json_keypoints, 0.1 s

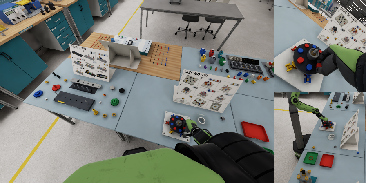R 257 -392 68, -1 1 -100, 92 -39 -1, 12, tips 15 34 124, 24 60 125, 6 60 125, -10 43 56. Base. Head -10 56. Camera 120 -13 854, 55 -10 -83, -18 -98 0
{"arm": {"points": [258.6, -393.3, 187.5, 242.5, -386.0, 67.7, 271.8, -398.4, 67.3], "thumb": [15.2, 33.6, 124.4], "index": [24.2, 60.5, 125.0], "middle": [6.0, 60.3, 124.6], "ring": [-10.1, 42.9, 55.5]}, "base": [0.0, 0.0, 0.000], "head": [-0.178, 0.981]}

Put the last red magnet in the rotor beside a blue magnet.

{"arm": {"points": [258.8, -393.6, 187.4, 247.9, -388.5, 67.5, 266.4, -396.3, 67.2], "thumb": [15.2, 36.6, 123.4], "index": [24.2, 58.5, 124.0], "middle": [6.0, 59.3, 123.6], "ring": [-10.0, 42.1, 56.4]}}
